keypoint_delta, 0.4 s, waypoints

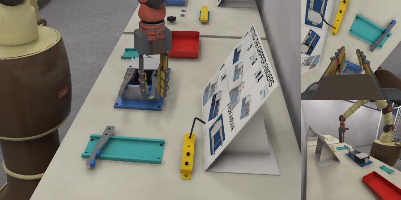R 2 546 999, 0 100 0, -94 0 -35, 40. Base. Camera 691, -1 50 86, 100 1 0

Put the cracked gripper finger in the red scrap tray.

R446504633504500479497500526 B500500500
